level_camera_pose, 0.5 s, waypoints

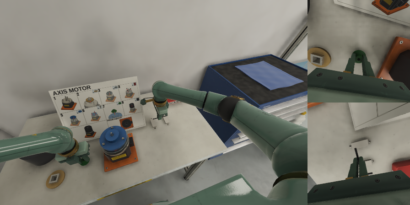R 32 560 424, 1 100 0, -29 0 96, 4. L -335 601 200, 0 100 0, 95 0 31, 21. Base. Camera 630, 0 72 70, 100 0 0
R508640356501600500471500596004 L416650300500600500595500531021 B500500500

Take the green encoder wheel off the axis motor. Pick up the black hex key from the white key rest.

R508640356501600500471500596000 L416653300500600500595500531000 B500499500
